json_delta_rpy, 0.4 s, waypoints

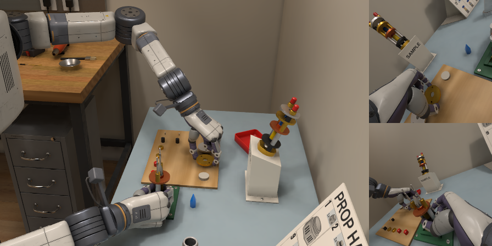R 539 -107 864, 5 93 -36, 99 -1 12, 7, tips 22 31 124, 17 63 125, 6 43 72, -10 40 64, -21 39 58. L 639 65 844, 2 -1 -100, -90 43 -3, 29, tips 14 -16 124, 15 -75 125, 6 -45 63, -10 -43 56, -22 -42 51. Base. Camera 677 -840 1475, -9 86 -50, 99 11 1

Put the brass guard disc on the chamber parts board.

{"right": {"position": {"x": -0.1, "y": -0.3, "z": -13.1}, "rotation": {"roll": -0.7, "pitch": 1.1, "yaw": 0.4}, "grip": 0.09, "thumb": {"thumb_x": -7.3, "thumb_y": -1.3, "thumb_z": 0.2}, "index": {"index_x": -2.0, "index_y": 0.4, "index_z": 0.1}, "middle": {"middle_x": 0.9, "middle_y": 0.1, "middle_z": -1.3}, "ring": {"ring_x": -0.1, "ring_y": 0.2, "ring_z": -0.2}, "little": {"little_x": 0.1, "little_y": 0.4, "little_z": -0.5}}, "left": {"position": {"x": 1.5, "y": 0.1, "z": -2.7}, "rotation": {"roll": 0.2, "pitch": 0.1, "yaw": -0.2}, "grip": 0.32, "thumb": {"thumb_x": -0.1, "thumb_y": 2.1, "thumb_z": 0.0}, "index": {"index_x": 0.0, "index_y": -2.1, "index_z": 0.0}, "middle": {"middle_x": 0.0, "middle_y": 0.2, "middle_z": 0.2}, "ring": {"ring_x": -0.1, "ring_y": -0.2, "ring_z": -0.2}, "little": {"little_x": 0.4, "little_y": -0.1, "little_z": 0.1}}, "base": {"forward": -0.4, "left": 0.0, "turn_left": 0.0}}
